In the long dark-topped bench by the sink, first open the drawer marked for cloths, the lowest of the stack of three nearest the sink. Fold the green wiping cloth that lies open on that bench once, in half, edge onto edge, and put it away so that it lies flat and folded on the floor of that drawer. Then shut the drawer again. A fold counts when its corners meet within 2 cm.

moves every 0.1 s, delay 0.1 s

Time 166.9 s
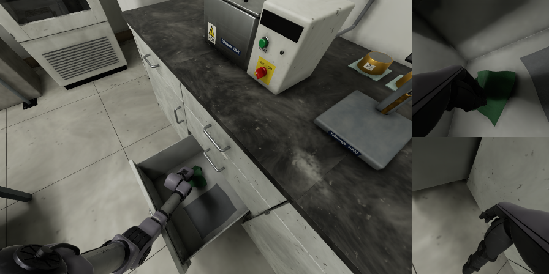C557 R556704195479590463544543579096t515488623i526605624m505606625r484606622l460602603e507635131 L475747331498600497452496412000t515457624i521449625m505452624r488459561l473462555e443655247 E529557

Lt501492497i500505498m500501500r500499497l500499498
Lt500500499i500502499m500497501l500499498
Lt500500499i500501499m500497501r500500501l500500501
Lt500498498i500502499m500498501r500501503l500501502
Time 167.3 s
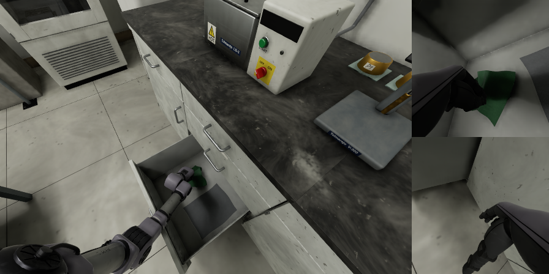C557 R556704195479590463544543579096t515488623i526605624m505606625r484606622l460602603e507635131 L475747331498600497452496412000t515457624i521448626m505452624r488457557l472460552e443655247 E529557

Lt500496499l500501503
L500500499500498500500t500499499i500501500m500497501r500501502
L500500499500493500500t500509501i501491502m500488503r500501503l500501503
L499500499501489501500t500522501i502480501m500476502r500501505l500501504
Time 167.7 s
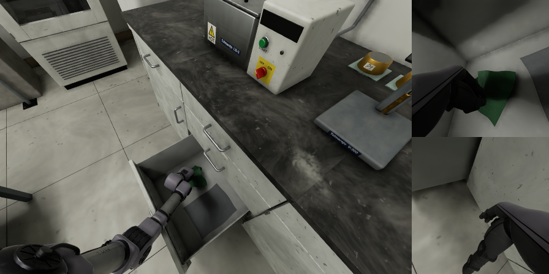C557 R556704195479590463544543579096t515488623i526605624m505606625r484606622l460602603e507635131 L475747331498600497453496412000t515457624i521447626m505451624r488458560l473461555e443655247 E529557

L499499499501486501500t500525500i502478500m500476500r500501505l500501504
L499499499501484500500i502484499
L498499498501484500500t500508499i501493499
L497501495501484500500t500502500m500499500r500500501
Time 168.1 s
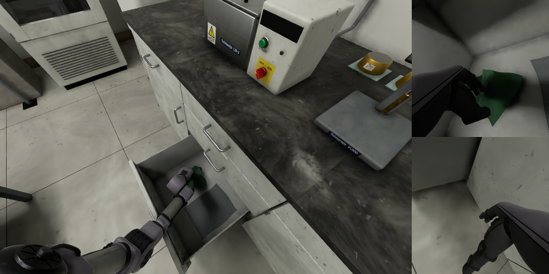C557 R556704195479590463544543579096t515488623i526605624m505606625r484606622l460602603e507635131 L475746331498600497471497404042t515481624i523425626m505424626r489460565l473462559e445655244 E529557

L495502492501483501500
L493504490500484501500
L497502494499503500500t500499501i500501500
hold
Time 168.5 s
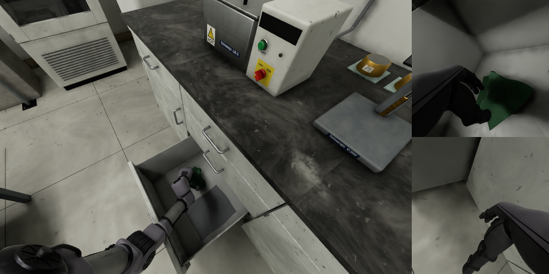C557 R556704195479591463544542579096t515488623i526605624m505606625r484606622l460602603e507635130 L476745332499600500492500400045t515484624i523423626m505423626r489460566l473462559e447655243 E529557

L497503493499508500500t500499500
hold
hold
L499500496500500500500
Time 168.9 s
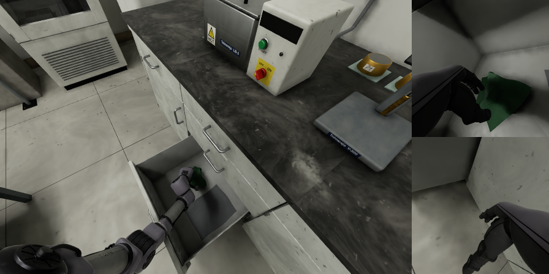C557 R556704195479590463544543579096t515488623i526605624m505606625r484606622l460602603e507635131 L477745333500600500485500401044t515482624i523424626m505423626r489460566l473462559e447655244 E529557

L501497497
L502495498
L504494498
hold
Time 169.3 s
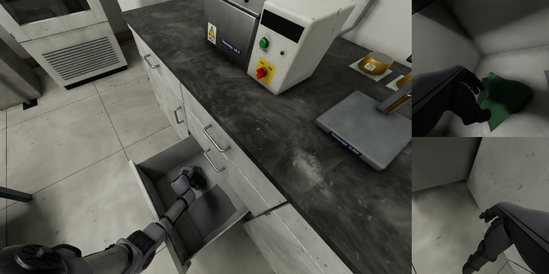C557 R556703195479590463544543579096t515488623i526605624m505606625r484606622l460602603e508635131 L477744333500600500485500401044t515482624i523424626m505423626r489460566l473462559e447655243 E529557

hold
hold
hold
R500502499
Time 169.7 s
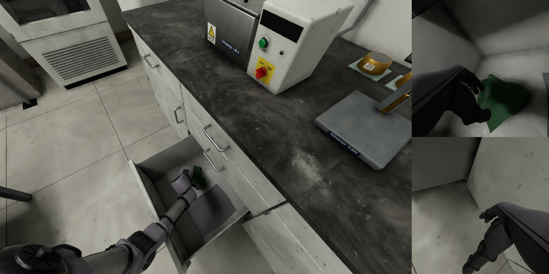C557 R556703195479590463544543579096t515488623i526605624m505606625r484606622l460602603e507635131 L478743333500600500485500401044t515482624i523424626m505423626r489460566l473462559e447655243 E529557

R500506499e500505500 L500505499e500505500
R500512500e500512500 L501512500e500512500
R500516501e500518500 L500517500e500518500
R500500500 L500500500500500500500
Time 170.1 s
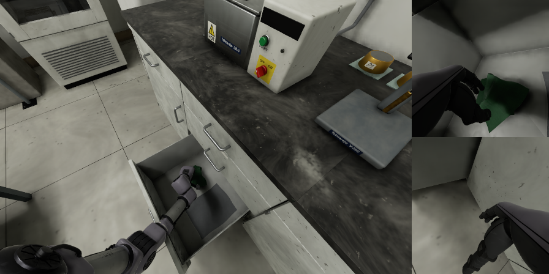C557 R556704195479590463544543579096t515488623i526605624m505606625r484606622l460602603e507635131 L478742333500600500485500401044t515482624i523424626m505423626r489460566l473462559e448655244 E529557

hold
hold
L500500500
hold
R500500500
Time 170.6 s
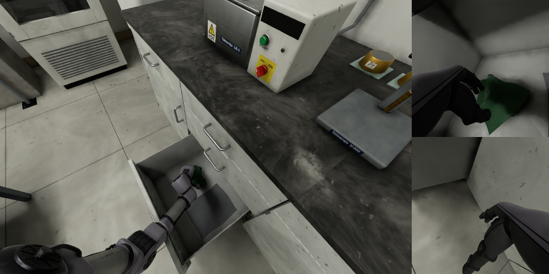C557 R556704195479590463544543579096t515488623i526605624m505606625r484606622l460602603e507635131 L478742333500600500485500401044t515482624i523424626m505423626r489460566l473462559e448655244 E529557

R500496500e500496500 L500496500e500496500
R500488500e500488500 L500488500e500488500
R500481500e500481500 L500481500e500481500
R500479500e500478500 L500479500e500478500
R500481500e500479500 L500481500e500479501
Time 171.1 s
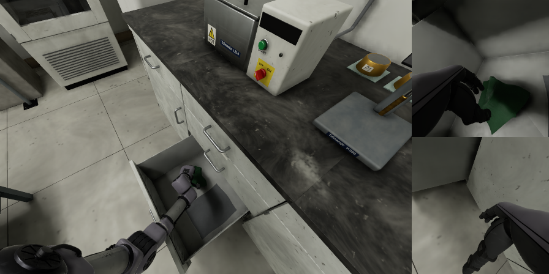C557 R556703195479590463544543579096t515488623i526605624m505606625r484606622l460602603e507635131 L478742333500600500485500401044t515482624i523424626m505423626r489460566l473462559e447655243 E529557

R500489500e500487500 L500488500e500486501
hold
L500500500
hold
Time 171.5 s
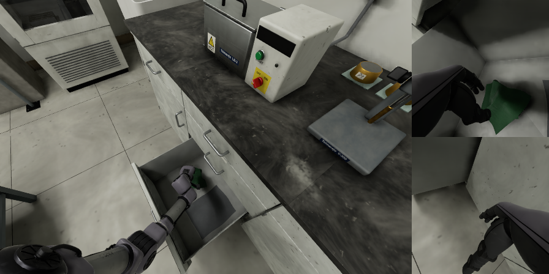C557 R556704195479590463544543579096t515488623i526605624m505606625r484606622l460602603e507635131 L478742333500600500485500401044t515482624i523424626m505423626r489460566l473462559e448655244 E529557

hold
hold
L504500500499505500500t500503500i500497499m500498499
L509501499499510501500
L512501499498514501500i500498500m500498500
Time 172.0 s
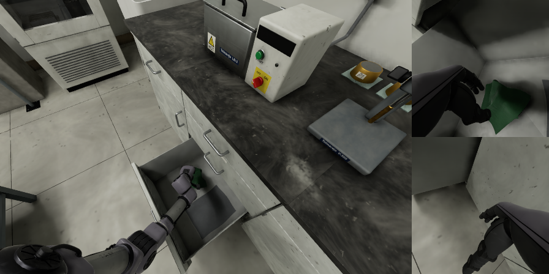C557 R556704195479590463544543579096t515488623i526605624m505606625r484606622l460602603e507635131 L479742333500600500483500401045t515483624i523423625m505423625r489460566l473462559e448655244 E529557

L513501498498515501500
L514501499498515501500
L514501499497516501500
L514501499497516501500
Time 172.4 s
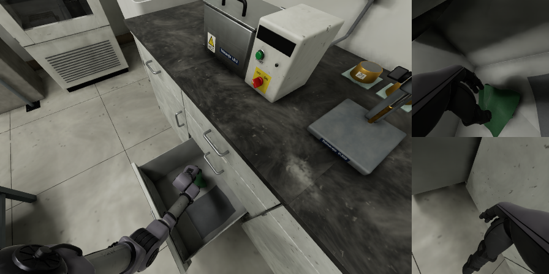C557 R556704195479590463544543579096t515488623i526605624m505606625r484606622l460602603e507635131 L483743333498600498465498406049t515485624i523421625m505421625r489460566l473462559e450655246 E529557

L513501499498516501500
L513502499498516500500
L512503499498516500500
L511503500499515500500
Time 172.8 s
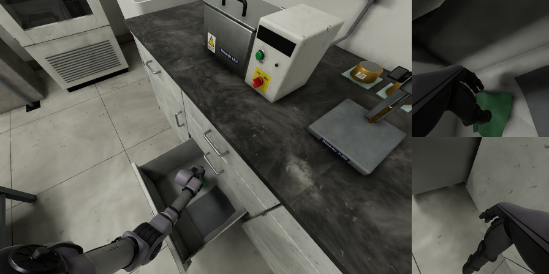C557 R556704195479590463544543579096t515488623i526605624m505606625r484606622l460602603e507635131 L489743332496600495445494417049t515485624i523421625m505421625r489460566l473462559e452654250 E529557

L510504499501515499500
L510505499501514499500
L509505499501514499500
L508504500501512499500
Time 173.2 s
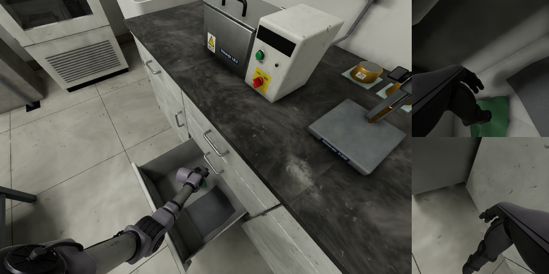C557 R556704195479590463544543579096t515488623i526605624m505606625r484606622l460602603e507635131 L494745331496600496426494433049t515485624i523421625m505421625r489460566l473462559e454652255 E529557

L507504500501510499500
L504502500500506499500
hold
hold
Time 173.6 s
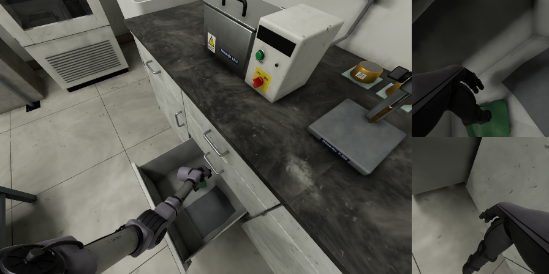C557 R556704195479590463544543579096t515488623i526605624m505606625r484606622l460602603e507635131 L497747331497600498417496444049t515485624i523421625m505421625r489460566l473462559e455651259 E529557

hold
hold
R500502500 L500503500
R500509500e500509500 L500509500e500509500
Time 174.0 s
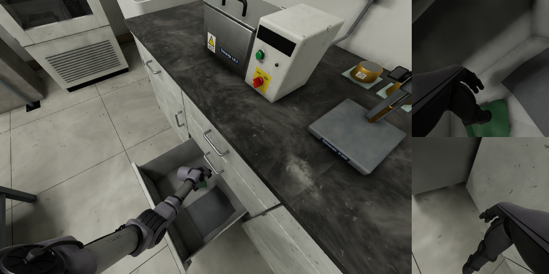C557 R556704195479590463544543579096t515488623i526605624m505606625r484606622l460602603e507635131 L497747331497600497417496444049t515485624i523421625m505421625r489460566l473462559e455651260 E529557

R500517500e500518500 L500517500e500518499
R500522500e500523500 L500523500e500523499
R500522500e500523500 L500523500e500523500
R500518500e500519500 L500517500e499520498
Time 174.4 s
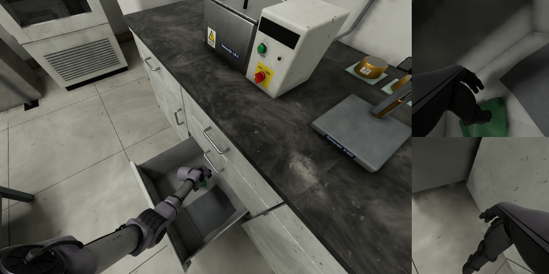C557 R556704195479590463544543579096t515488623i526605624m505606625r484606622l460602603e507635131 L497747331497600497417496444049t515485624i523421625m505421625r489460566l473462559e455651260 E529557

R500510500e500511500 L500509500e499512498
hold
hold
hold
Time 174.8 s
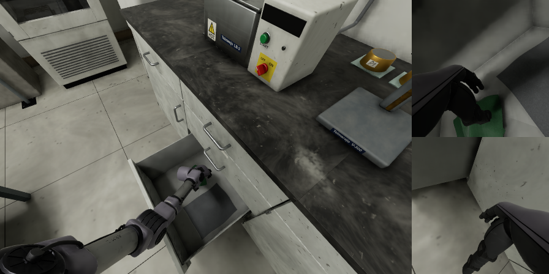C557 R556704195479590463544543579096t515488623i526605624m505606625r484606622l460602603e507635131 L497746331497600497417496444049t515485624i523421625m505421625r489460566l473462559e455651259 E529557

hold
L500508500501500499500
L500516500502500498500
L500520500502500498500
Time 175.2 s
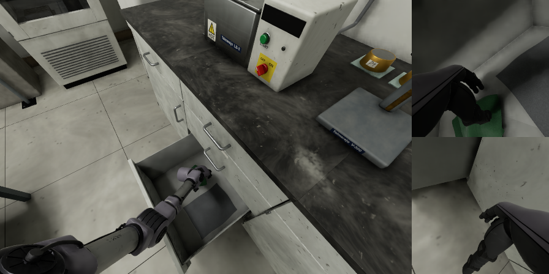C557 R556704195479590463544543579096t515488623i526605624m505606625r484606622l460602603e507635131 L497749331498600498417497444049t515485624i523421625m505421625r489460566l473462559e455650260 E529557

L500517500502500498500
L500509500
L499503500
hold
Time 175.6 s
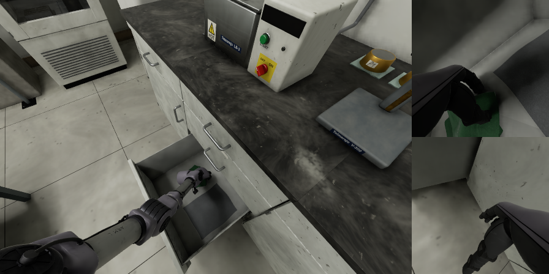C557 R556704195479590463544543579096t515488623i526605624m505606625r484606622l460602603e507635131 L497754331500600501417500444049t515485624i523421625m505421625r489460566l473462559e457647267 E529557

hold
hold
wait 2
L500501500
L500502499
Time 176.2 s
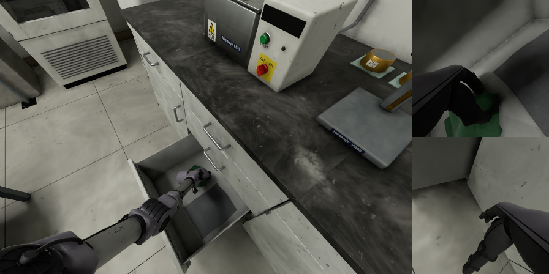C557 R556704195479590463544543579096t515488623i526605624m505606625r484606622l460602603e507635131 L497754331500600500417500444049t515485624i523421625m505421625r489460566l473462559e457647268 E529557

L500503500
L500503500
L500502500
L500503499
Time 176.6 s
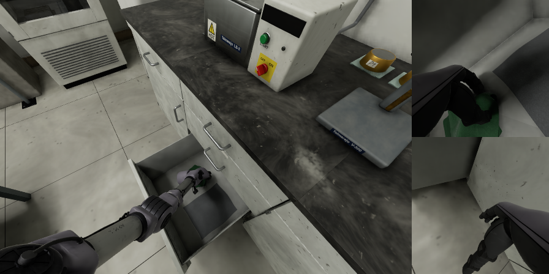C557 R556704195479590463544543579096t515488623i526605624m505606625r484606622l460602603e507635131 L497755331500600500417500444050t515486624i523421625m505421625r489460566l473462559e458646270 E529557

Lt500499501
L499502498t500498501
Lt500497501
Lt500496500
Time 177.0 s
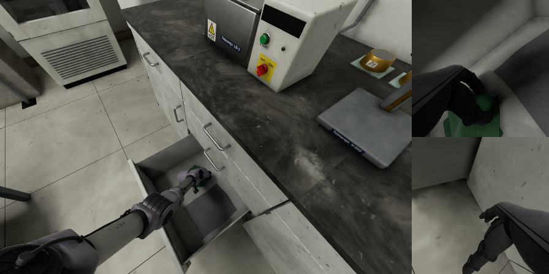C557 R556704195479590463544543579096t515488623i526605624m505606625r484606622l460602603e507635131 L498755332499600500417499444051t515488625i523421625m505421625r489460566l473462559e459645272 E529557

Lt500495500
L498502497t500496500i500504500m500504500
L499501497t500495500i500505500m500505500
L499500497i500505500m500505500
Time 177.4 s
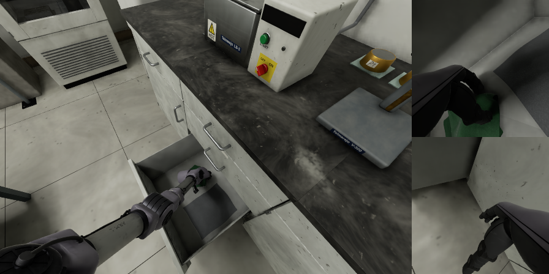C557 R556704195479590463544543579096t515488623i526605624m505606625r484606622l460602603e507635131 L498755332499600500417499444049t516487625i523422625m505422625r489460566l473462559e459645272 E529557

L499499497t499495500i499505500m500505500
Lt500495500i499505500m500505500
Lt500495500i499505500m500505500
L501501500t500494500i499506500m500505500
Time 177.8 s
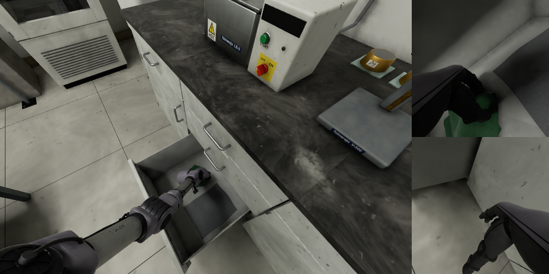C557 R556704195479590463544543579096t515488623i526605624m505606625r484606622l460602603e507635131 L497755331499600500417500444038t515482625i523429626m505429625r489460566l473462559e458646269 E529557

Lt500494500i499506500m500505500
Lt500493500i499506500m500505500
L500502499t501493500i499506500m500505500
Lt501492500i499506500m500505500
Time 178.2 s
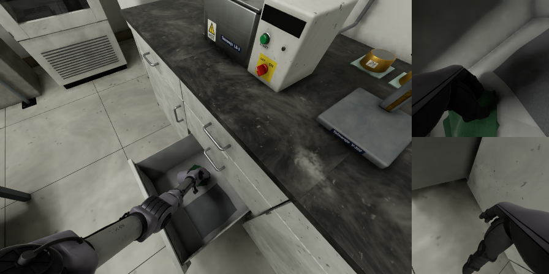C557 R556704195479590463544543579096t515488623i526605624m505606625r484606622l460602603e507635131 L497755332500600500417500444026t514477625i522436626m505435625r489460566l473462559e458646270 E529557

L500501498t501492500i499507500m500505500
Lt501492499i499507499m500505499
L500501497t500492499i499508499m500506500
Lt501492499i499507499m500505500
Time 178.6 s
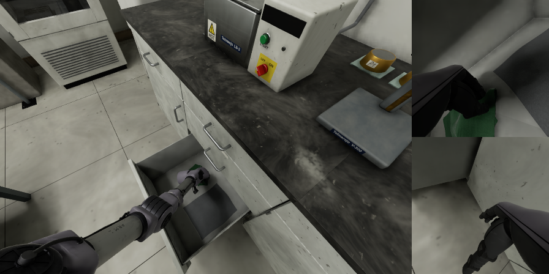C557 R556704195479590463544543579096t515488623i526605624m505606625r484606622l460602603e507635131 L497755332500600500417500444012t514470625i521444626m505442625r489460566l473462559e458646270 E529557

Li499506499m500505500
Lt501498499i499506498m500506499
L499502498m500507499
L499502498i500502499m500507499
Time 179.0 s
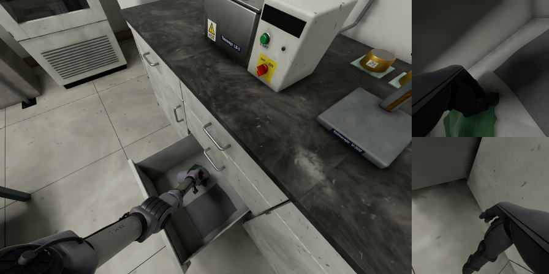C557 R556704195479590463544543579096t515488623i526605624m505606625r484606622l460602603e507635131 L497755332500600501417500444006t514468625i521448626m505446626r489460566l473462559e458646269 E529557

Lt502488497i500504498m500504497
Lt503471490i499512495m500511493r500500497l500500498
Lt506458479i498520490m500518487
Lt507455475i498523488m500520486r500500497l500500497
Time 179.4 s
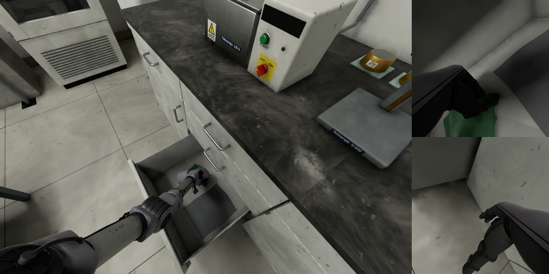C557 R556704195479590463544543579096t515488623i526605624m505606625r484606622l460602603e507635131 L498755332500600501417500444004t514468625i521449625m505449625r489460565l473462559e458646270 E529557

Lr500500497
Lm500520487r500500497l500500498
Li498524488r500500497l500500498
Lm500521487r500499497l500500498
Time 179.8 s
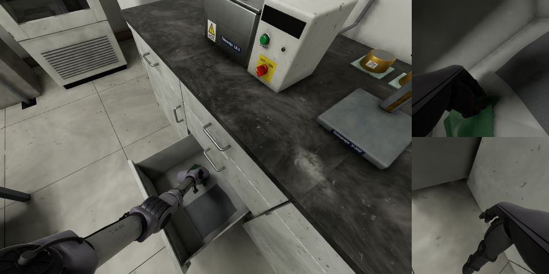C557 R556704195479590463544543579096t515488623i526605624m505606625r484606622l460602603e507635131 L498754333500600501417501444000t512464624i521449625m505449625r489460561l473462556e458646269 E529557

Li498525488l500499498
Lt509457476r500499497l500499498
L499495496m500522486r500499498l500499498
L497486492498500502500t509456476i498524487
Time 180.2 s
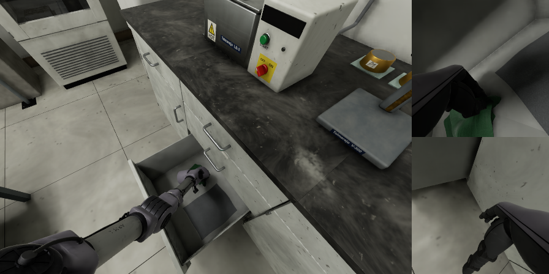C557 R556704195479590463544543579096t515488623i526605624m505606625r484606622l460602603e507635131 L498754333500600501417501444000t512465624i521450625m505450625r488459558l473462553e458646269 E529557

L494477490497499503500r500499499l500499499
L493470491497499503500i498525487r500499499
L490464495497497503500t509456475l500499499
L486460495498494503500
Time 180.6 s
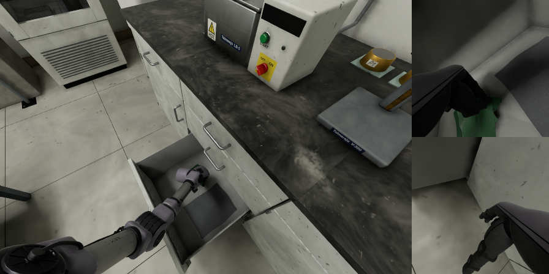C557 R556704194479590462544543579096t515488623i526605624m505606625r484606622l460602603e508635131 L496746329497600497417496444000t512465624i521450625m505450626r488457556l472461551e453652256 E529557

L483460493498492503500t509455475
L481459490497491503500
L480458490497491503500m500522486
L480459490498491503500
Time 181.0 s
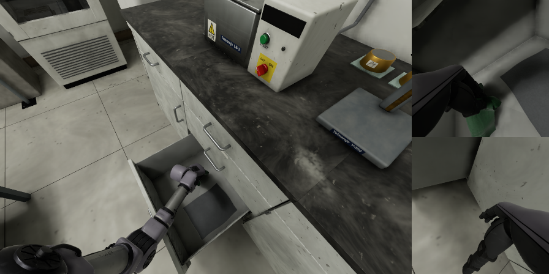C557 R556704195479590463544543579096t515488623i526605624m505606625r484606622l460602603e507635131 L489729326493600494424491436000t512465624i521451625m505450626r488457556l472460551e446655243 E529557

L480458490498491502500m500523485
L481459488498492502500
L481458487498492502500
L482459486498492501500
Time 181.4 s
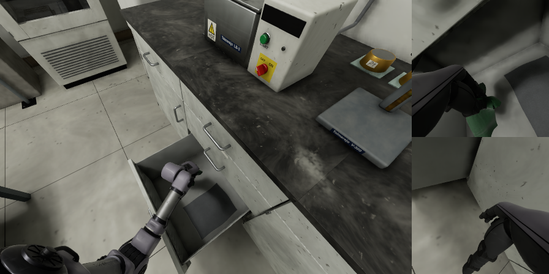C557 R556704195479590463544543579096t515488623i526605624m505606625r484606622l460602603e507635131 L481711322491599490433487427000t512465624i521451625m505450626r488457556l472460551e441656234 E529557

L483463487499493501500
L486470490499495501500
L491479493499497501500
L496490497
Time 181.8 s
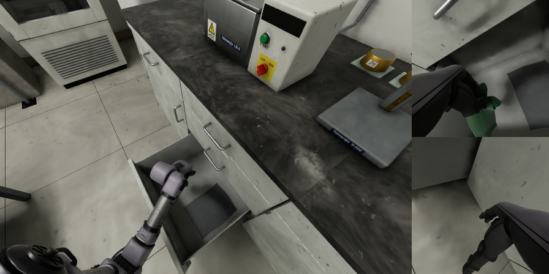C557 R556704195479590463544543579096t515488623i526605624m505606625r484606622l460602603e508635131 L474696316491599488441485421000t512465624i521451625m505450626r488457556l472460551e437656228 E529557

hold
hold
hold
hold
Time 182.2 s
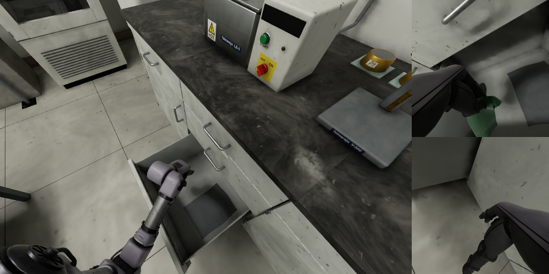C557 R556704195479590463544543579096t515488623i526605624m505606625r484606622l460602603e507635131 L473693315491599487442484420000t512465624i521451625m505450626r488457556l472460551e437656228 E529557

hold
hold
hold
hold
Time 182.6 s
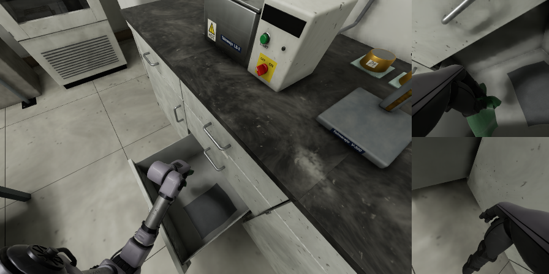C557 R556704195479590463544543579096t515488623i526605624m505606625r484606622l460602603e507635131 L473693315491599487442484420000t512465624i521451625m505450626r488457556l472460551e437656228 E529557

hold
hold
hold
hold
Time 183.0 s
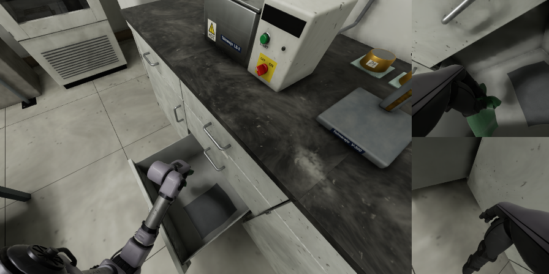C557 R556704195479590463544543579096t515488623i526605624m505606625r484606622l460602603e507635131 L473693315491599487442484420000t512465624i521451625m505450626r488457556l472460551e437656228 E529557

hold
hold
B499501499
B496508491
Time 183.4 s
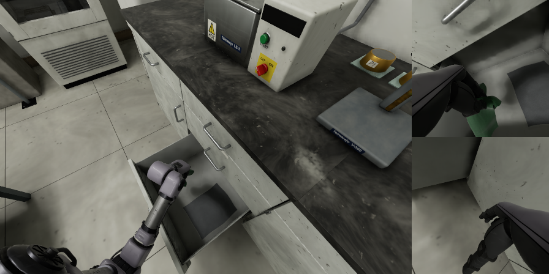C557 R556704195479590463544543579096t515488623i526605624m505606625r484606622l460602603e507635131 L473693315491599487442484420000t512465624i521451625m505450626r488457556l472460551e437656228 E529557

B489519477
B482533461
B477543449
B473552441
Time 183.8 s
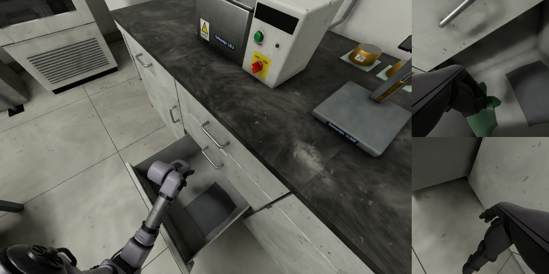C557 R557704195479590463544543579096t515488623i526605624m505606625r484606622l460602603e511635132 L473693315491599487442484420000t512465624i521451625m505450626r488457556l472460551e438656227 E529557

B471556436
B472555437
B475549443
B478542451
